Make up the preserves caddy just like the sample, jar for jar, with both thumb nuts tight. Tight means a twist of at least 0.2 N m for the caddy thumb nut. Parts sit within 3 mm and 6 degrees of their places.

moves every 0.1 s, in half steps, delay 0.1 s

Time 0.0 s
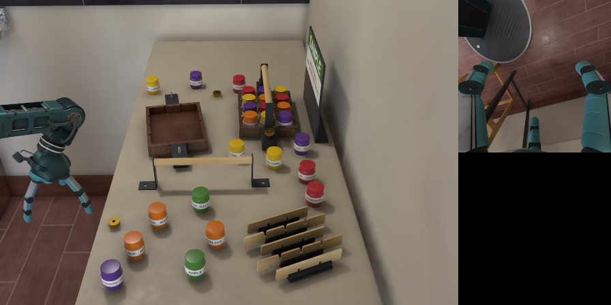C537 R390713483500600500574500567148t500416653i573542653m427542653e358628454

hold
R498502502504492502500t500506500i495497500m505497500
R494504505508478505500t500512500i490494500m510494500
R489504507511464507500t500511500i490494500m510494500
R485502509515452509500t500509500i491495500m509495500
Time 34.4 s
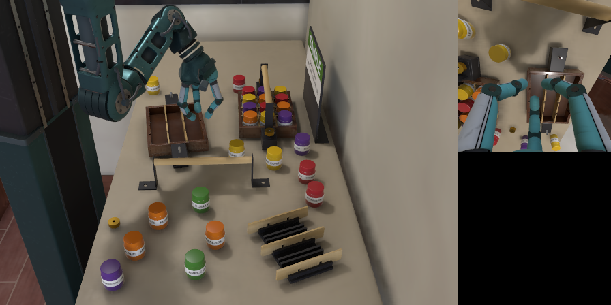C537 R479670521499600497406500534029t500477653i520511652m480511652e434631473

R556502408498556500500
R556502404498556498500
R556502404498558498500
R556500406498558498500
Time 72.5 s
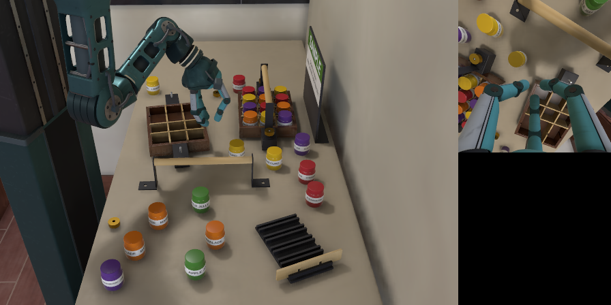C537 R486672517514599490401514503023t500480652i517510652m483510652e430630466

R577496424502562502500
R575498418502562502500
R574500414502562500500
R572500412502562500500
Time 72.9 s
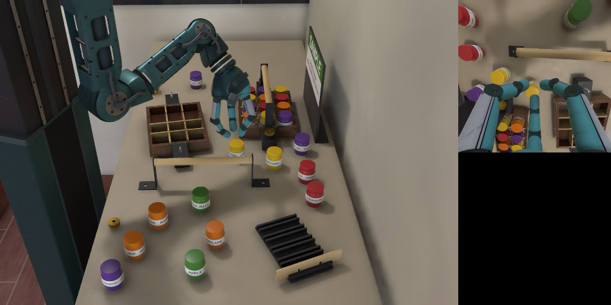C537 R502671502506599489412510547022t500480652i517510652m483510652e435631475

R568502409502562500500
R564500405502562500500
R561498401502560498500
R557496398502560498500
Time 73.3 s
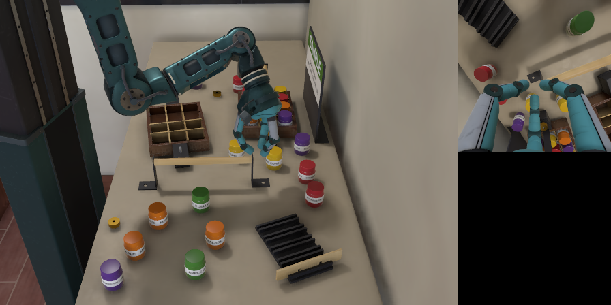C537 R517672483499600491442507581022t500480652i517510652m483510652e446630480

R555496396502560498500
R551498398502560498500
R547498398502560496500
R541498397502558496500
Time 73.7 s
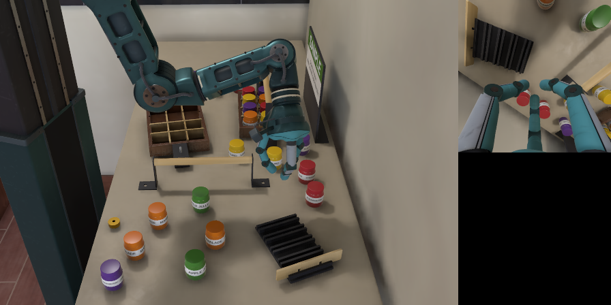C537 R528671461497600495482505598022t500480652i517510652m483510652e462626477

R535498393502558496500
R531502390502558496500
R528506388502558496500
R521510395500554496500
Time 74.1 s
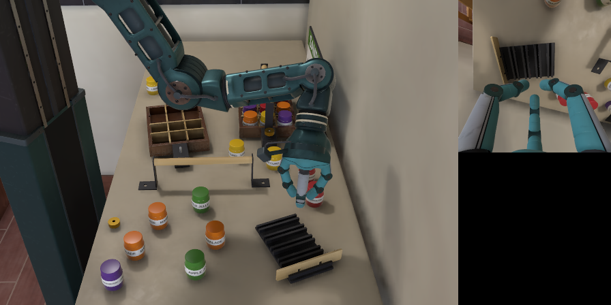C537 R536671439498600499525502597022t500480652i517510652m483510652e477619468

R514514411500546496500
R510516435500534498500
R503518460498520498500
R501516484498510498500
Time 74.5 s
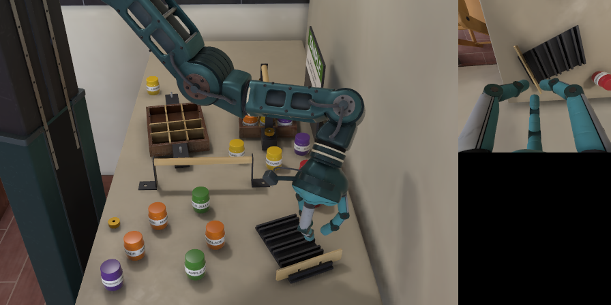C537 R540674420500600501556499583022t500480652i517510652m483510652e489609456

R498512496
hold
R500502500
hold
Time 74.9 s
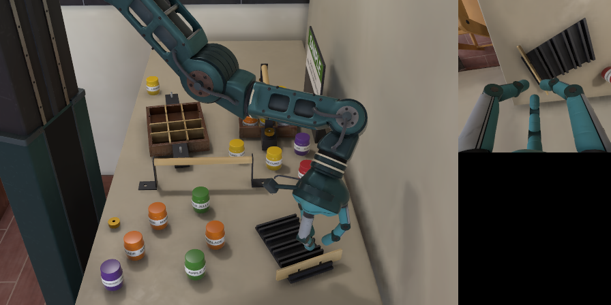C537 R540676417501600500560499580022t500480652i517510652m483510652e490608455

hold
hold
R500504502
R500516502e500516500
R500530500e500532500
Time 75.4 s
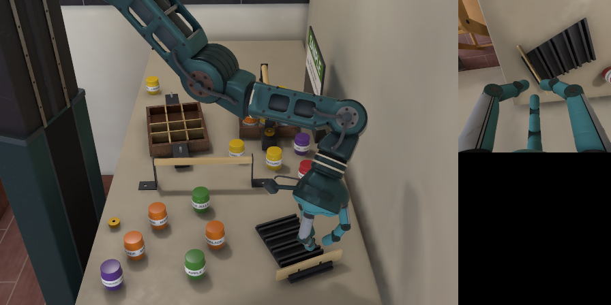C537 R540677417501600500560500580022t500480652i517510652m483510652e490608455

R500534500e500538500
R500524498e500528500
R500510500
R500502500
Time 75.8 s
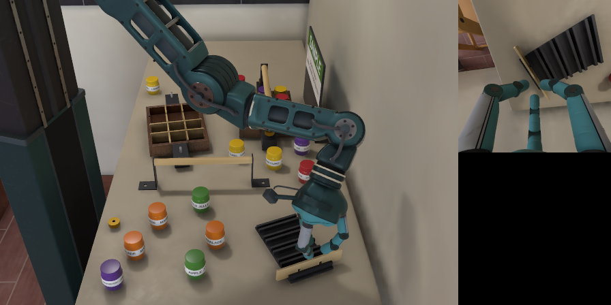C537 R540683417500600500560500580022t500480652i517510652m483510652e490614455

hold
hold
R498514498
R496530498
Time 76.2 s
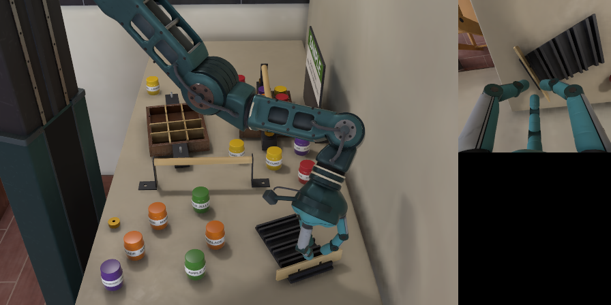C537 R540683418501600500560500580022t500480652i517510652m483510652e490614455

R498540498
R500538498
R500530500
R500518500
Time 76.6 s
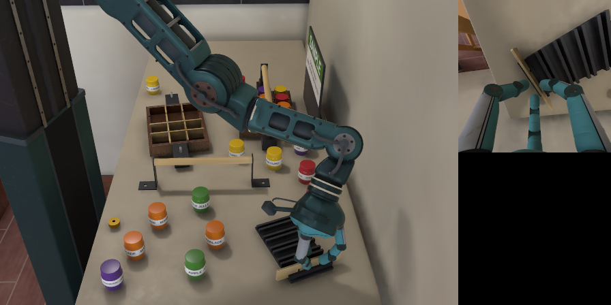C537 R540691417500600500560500580022t500480652i517510652m483510652e492612454

hold
R498502500
hold
hold
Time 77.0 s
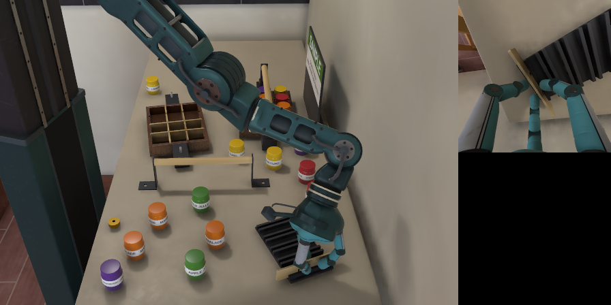C537 R540693417501600500560500580022t500480652i517510652m483510652e493611453

Rt500502500i498499500m502499500
Rt500504500i496498500m504498500
Rt500504500m504498500
Rt500504500i496498500m504497500
Rt500504500i496498500m504497500
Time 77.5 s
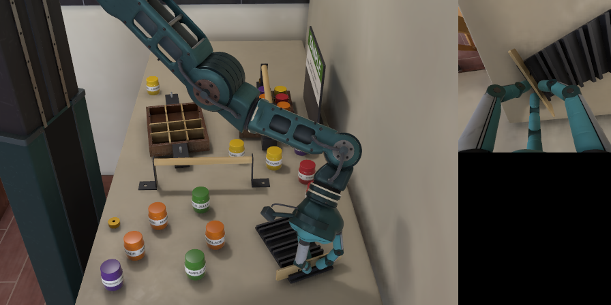C537 R540693417501600500560500580015t500484652i513508652m486508652e493611453

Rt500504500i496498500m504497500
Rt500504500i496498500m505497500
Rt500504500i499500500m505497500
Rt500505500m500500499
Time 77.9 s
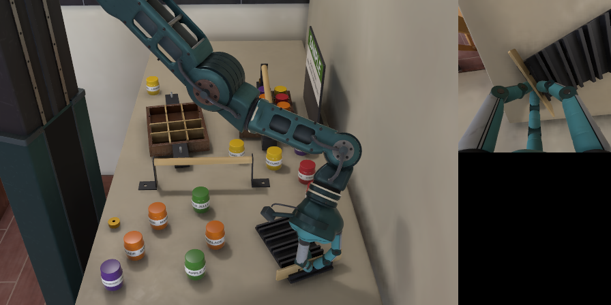C537 R540693417501600500560500580007t500488652i511506653m490506653e493611453

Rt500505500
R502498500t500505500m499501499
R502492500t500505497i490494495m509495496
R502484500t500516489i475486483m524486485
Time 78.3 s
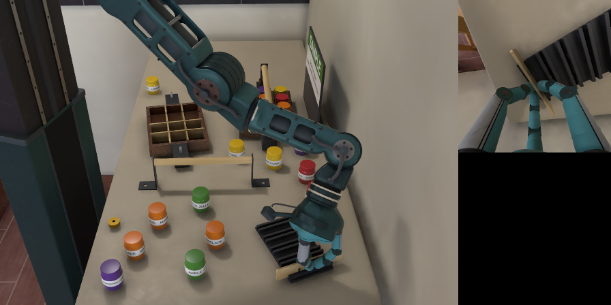C537 R540693417501600500560500580005t500493653i512507653m490506652e493611453

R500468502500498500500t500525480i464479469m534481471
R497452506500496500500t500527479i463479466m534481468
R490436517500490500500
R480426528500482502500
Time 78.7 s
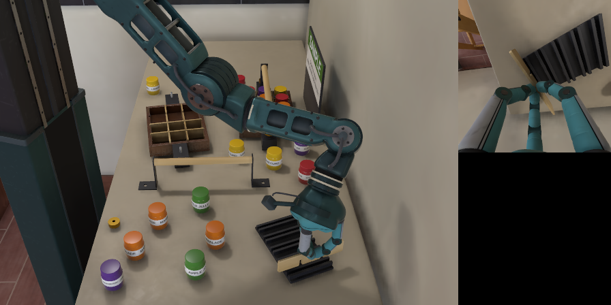C537 R540685418501600500558499581000t500495651i510506652m495503651e490615455

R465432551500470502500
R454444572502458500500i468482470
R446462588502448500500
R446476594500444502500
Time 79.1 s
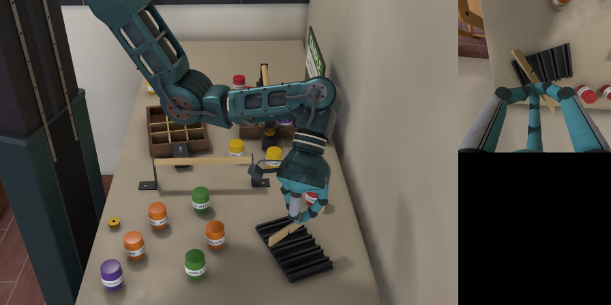C537 R532671430501600500536499593000t500495650i506504651m494503651e478625463

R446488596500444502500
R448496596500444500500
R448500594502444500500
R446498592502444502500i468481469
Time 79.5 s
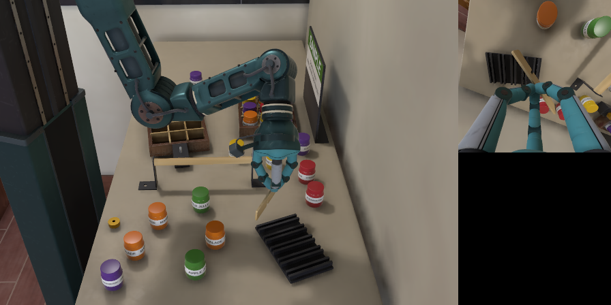C537 R520669450501600500496500600000t500495650i507504651m494503651e460634473

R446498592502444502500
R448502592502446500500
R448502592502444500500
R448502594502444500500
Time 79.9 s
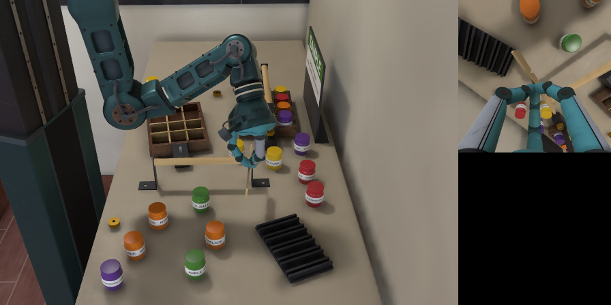C537 R509668470500600500456500590000t500495650i507504651m494503651e443637476

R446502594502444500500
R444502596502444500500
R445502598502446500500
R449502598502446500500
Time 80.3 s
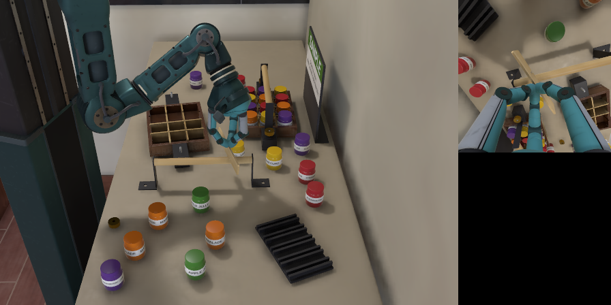C537 R497668490500600499424501565000t500495650i507504651m494503651e431637473

R450504596502444502500
R445504598502444502500
R445502598502444502500
R446500594502446502500
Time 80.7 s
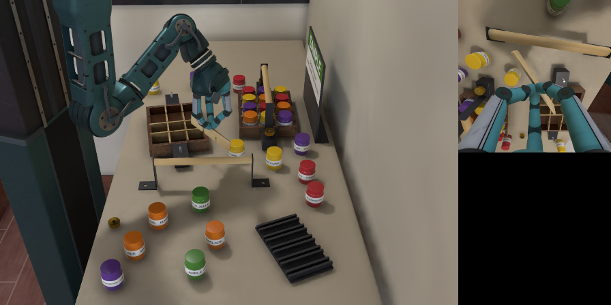C537 R485669510500600499404501529000t500495650i507504651m494503651e429637469

R446500594504444502500
R446500596504444502500
R447500598502446500500
R447502598502446500500
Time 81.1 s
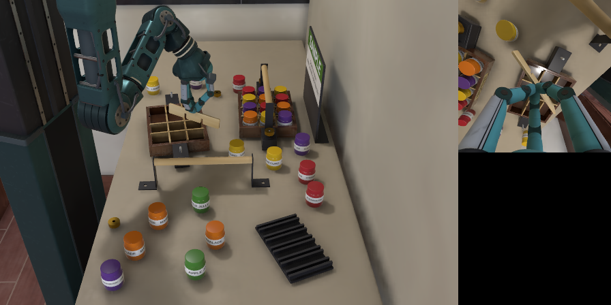C537 R473669529500600499401500488000t500495650i507504651m494503651e433637470

R445508598502444502500
R446514596502444502500
R452524588502450502500
R459536579502458502500
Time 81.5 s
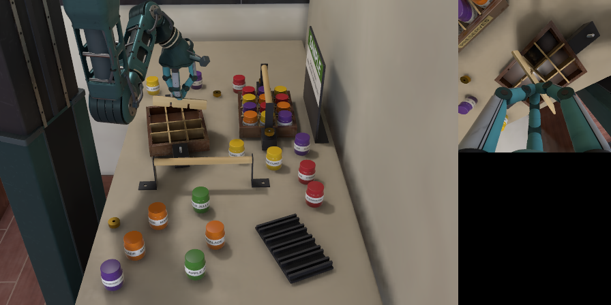C537 R462671549501600499414500450000t500495650i507504651m494503651e436637479

R471542556502470502500
R485540531502484500500
R495532512502494500500
R498524502
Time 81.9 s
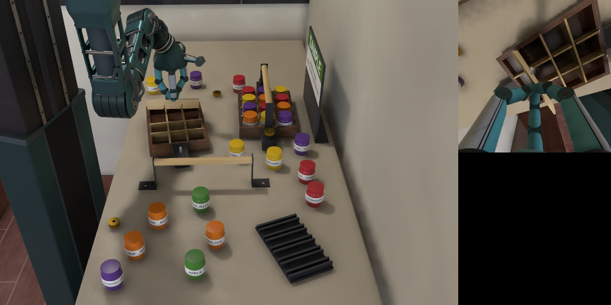C537 R456679559500600499425500434000t500495650i507504651m494503651e436637484

R500516498
hold
R500504500
hold
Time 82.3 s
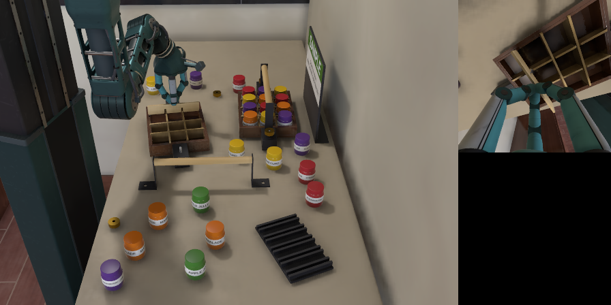C537 R456682559500600500425500434000t500495650i507504651m494503651e436637483

hold
hold
hold
R500504502494504497500
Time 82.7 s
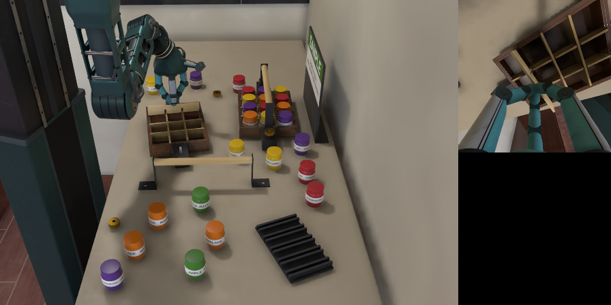C537 R456682559500600500425500434000t500495650i507504651m494503651e436637483

R500508504492508497500
R500508504
R502510500498500498500
R503512494500494498500
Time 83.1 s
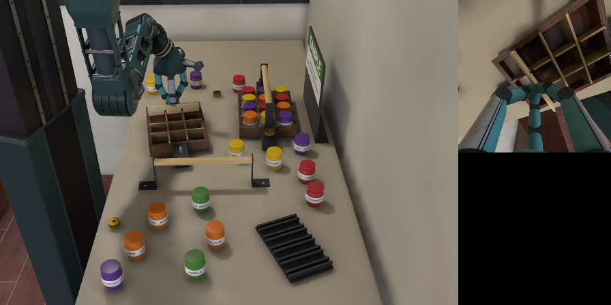C537 R456682559502600497422499437000t500495650i507504651m494503651e436637485

R501512492500492500500
R502500502500502502500
R501500506
hold
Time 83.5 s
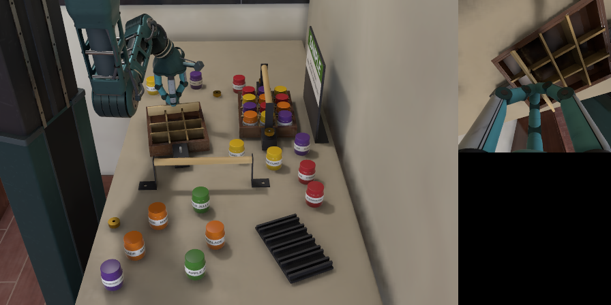C537 R456682559502600497423499436000t500495650i507504651m494503651e436637485

hold
hold
hold
R502498498498500498500
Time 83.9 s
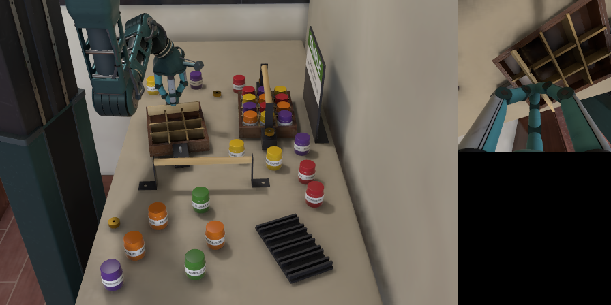C537 R456682559502600497423499436000t500495650i507504651m494503651e436637485

R502498498496502498500
R502498498496502498500
R504498496496502498500
hold
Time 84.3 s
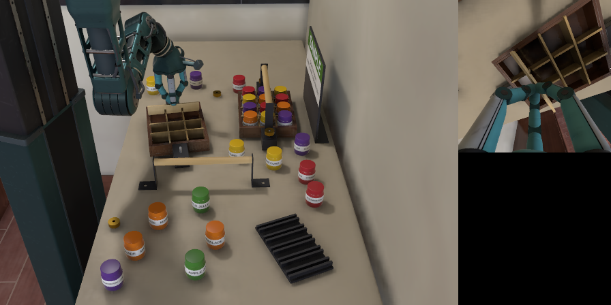C537 R456682559503600495422499437000t500495650i507504651m494503651e436637486

hold
hold
hold
R498502500
hold
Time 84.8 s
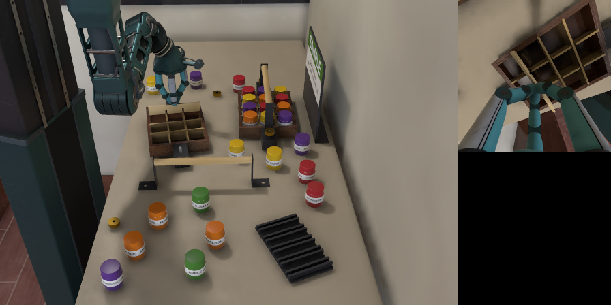C537 R457682558504600494422499437000t500495650i507504651m494503651e436637486

R500504498
R500504496
hold
R498500498
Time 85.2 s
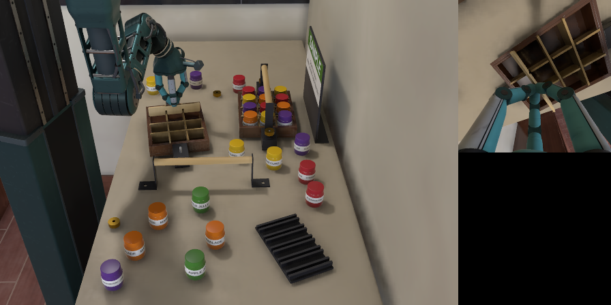C537 R457683558504600494422499437000t500495650i507504651m494503651e436637486

R500500498
R500502498
hold
R500504500
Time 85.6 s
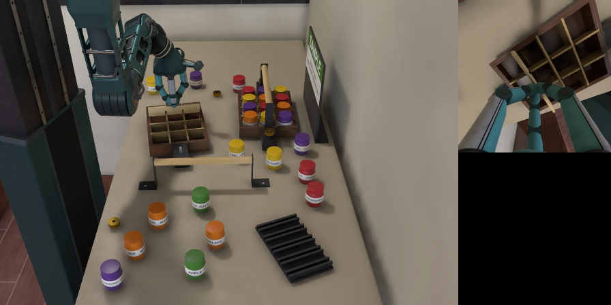C537 R456683558504600494422499437000t500495650i507504651m494503651e436637485

R500506500
R500500500
hold
hold
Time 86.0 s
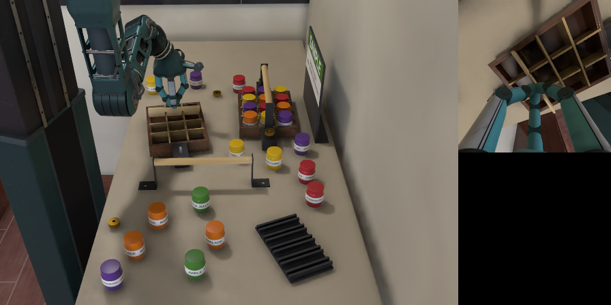C537 R456683558504600494422499437000t500495650i507504651m494503651e436637485

hold
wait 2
R500502500
R500504502
R500508502
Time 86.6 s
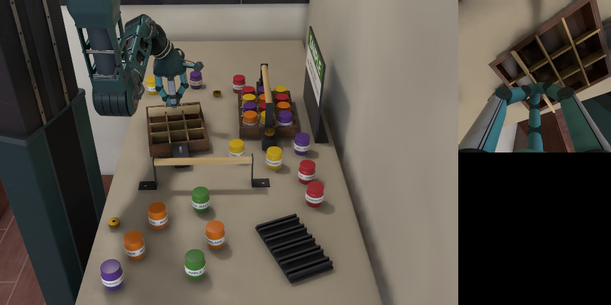C537 R456683558504600494422499437000t500495650i507504651m494503651e436637485

R500510502
R500512500
R498512500
R498514500
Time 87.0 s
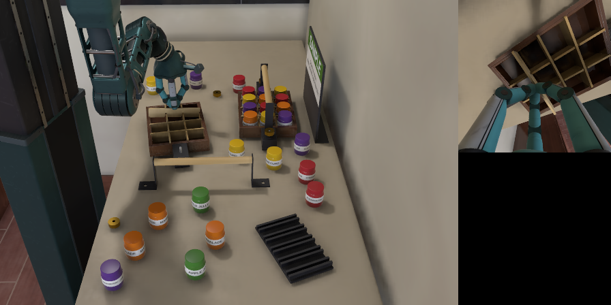C537 R457685558504600494422499437000t500495650i507504651m494503651e436637485

R498512500
R498512500
hold
hold
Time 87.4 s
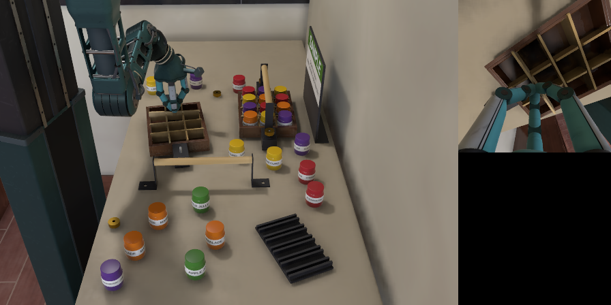C537 R456688558504600494422499437000t500495650i507504651m494503651e436637485

hold
Rt500522484i471483473m530483473
Rt500508493i485491487m515491487
Rt500491500i504502499m495503499
Rt500485502i511507502m487507502
Ri513507503
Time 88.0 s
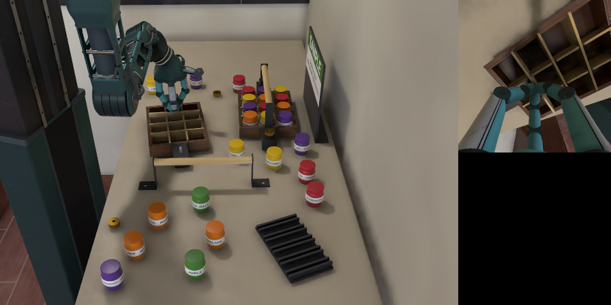C537 R456688558504600494422499437000t500492650i507504650m494504650e436637485

R500500500t500491502i509505502
hold
hold
hold
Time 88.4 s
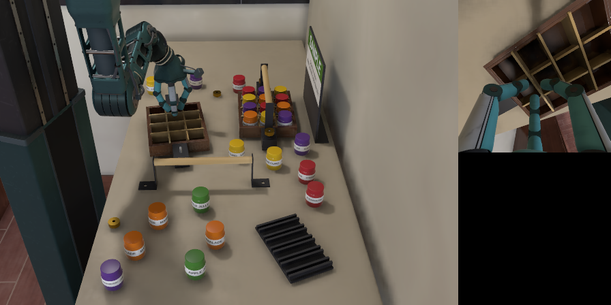C537 R456688558504600494422499437025t500479652i518511652m482510653e436637485

hold
R502498500
R502496500
R500492500
R500488500
R500482498
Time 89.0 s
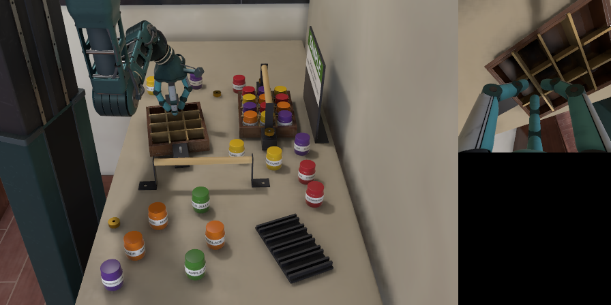C537 R457687558504600494422499437025t500479652i518511652m482510653e436637485

R500480498
R500480500
R500484500
hold
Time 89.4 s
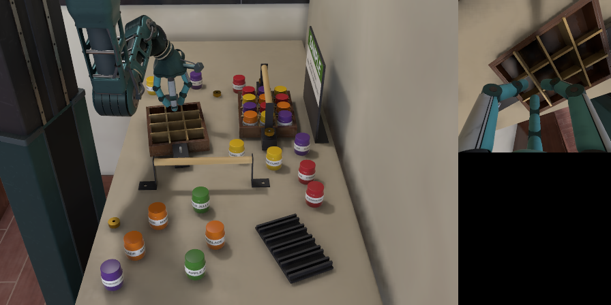C537 R457683558504600494422499437026t500479652i518511652m482510653e436637485

hold
hold
R500492500t500494500i505503500m495503500
R500482498t500489500i510506500m490506500
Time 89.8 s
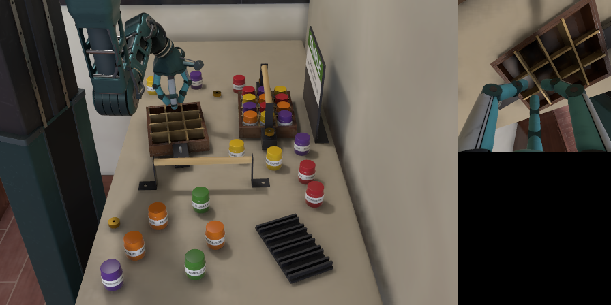C537 R457682558504600494422499437026t500479652i518511652m482511653e436637486

R511476493500502500500t500484500i514508500m486508500
R526478482500506500500t500485500i514508500m486508500
R549488464502512500500
R573496448502518500500
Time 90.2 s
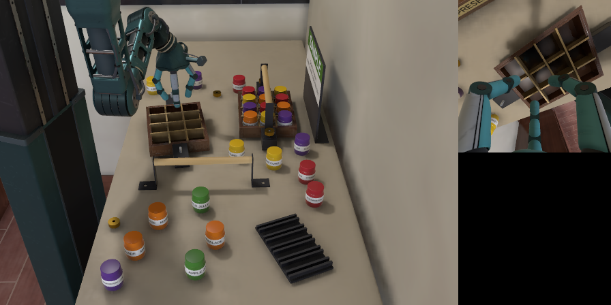C537 R460678556503600494420499440059t500461652i533519652m468519653e436637485

R586500437502522502500
R588498433502522502500
R586500433500522500500
R586500433500522498500
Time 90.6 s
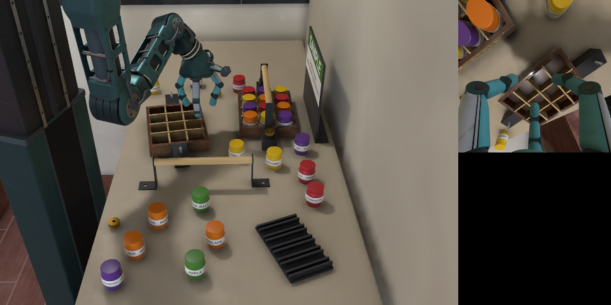C537 R478677542501600496412499453066t500459652i536521652m464521653e437637479

R588502431500522498500
R590502433502520498500
R588500433502520498500
R586498435500522498500
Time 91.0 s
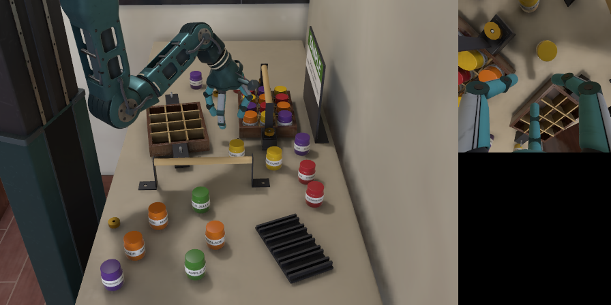C537 R497678528500600497406499467066t500459652i536521652m464521653e437637477

R586498435500522500500
R586500435500522500500
R588502435500522498500
R590502435500522498500
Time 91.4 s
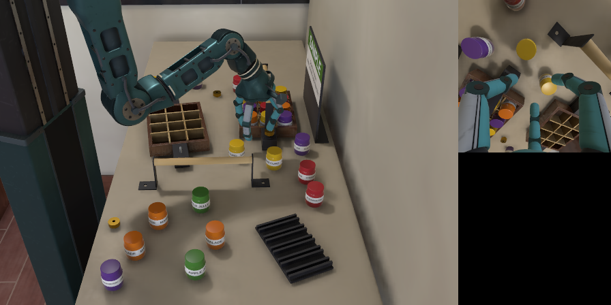C537 R516678514499600498401499483066t500459652i536521652m464521653e443637480

R590500435500522498500
R588500435502522498500
R584502439502520498500
R575502444500518498500
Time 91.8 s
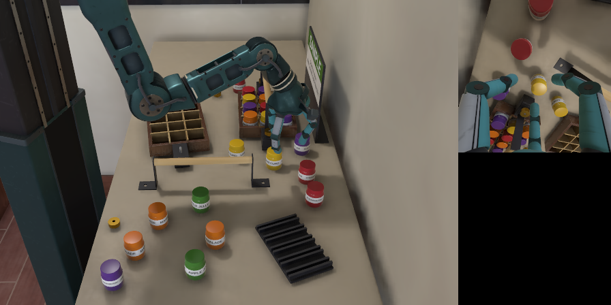C537 R535678501499600500400499499066t500459652i536521652m464521653e454635482

R558502459500514498500
R539502471500510498500
R519508486
R506512495
